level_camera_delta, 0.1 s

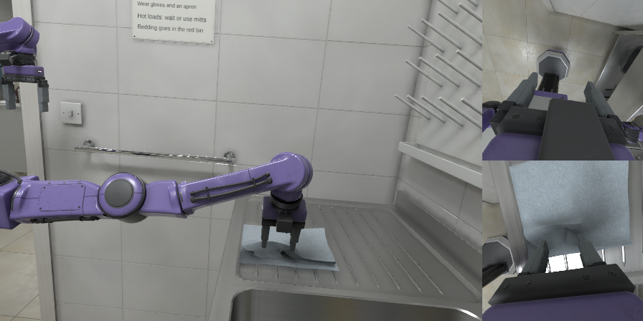R 115 360 691, 1 94 34, 100 0 -4, 57. L -649 107 973, 0 100 0, 100 0 -6, 94. Camera 1302, 2 23 97, 100 -7 0

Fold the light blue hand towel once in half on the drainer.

R501503500500500500500 L500500500
